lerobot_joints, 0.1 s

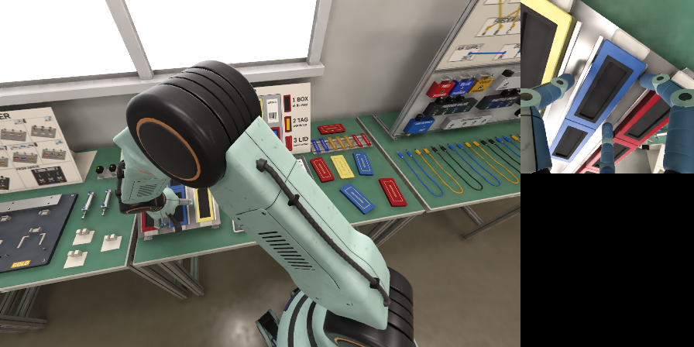R joints -31 33 105 -50 30 6, 502 213 899, 37 -16 -91, 39 92 0, 96, tips 0 -56 147, 48 28 147, -48 28 147. Torso joints 280. Base. Head -34 51. Camera 36 168 1525, 53 -35 -77, -55 -83 0
{"j1.pos": -30.6, "j2.pos": 33.4, "j3.pos": 104.6, "j4.pos": -50.4, "j5.pos": 30.2, "j6.pos": 6.0, "grip.pos": 67, "thumb_x.pos": 0.0, "thumb_y.pos": -55.8, "thumb_z.pos": 146.6, "index_x.pos": 48.0, "index_y.pos": 28.0, "index_z.pos": 146.7, "middle_x.pos": -48.4, "middle_y.pos": 28.1, "middle_z.pos": 146.7, "t1.pos": 280.0, "forward.pos": 0.0, "left.pos": 0.0, "turn_left.pos": 0.0, "pan.pos": -33.7, "tilt.pos": 50.8}

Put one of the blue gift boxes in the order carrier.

{"j1.pos": -30.6, "j2.pos": 33.7, "j3.pos": 104.4, "j4.pos": -50.5, "j5.pos": 30.1, "j6.pos": 6.2, "grip.pos": 61, "thumb_x.pos": 0.0, "thumb_y.pos": -50.8, "thumb_z.pos": 146.6, "index_x.pos": 44.0, "index_y.pos": 25.0, "index_z.pos": 146.7, "middle_x.pos": -44.4, "middle_y.pos": 25.1, "middle_z.pos": 146.7, "t1.pos": 280.0, "forward.pos": 0.0, "left.pos": 0.0, "turn_left.pos": 0.0, "pan.pos": -33.7, "tilt.pos": 50.8}
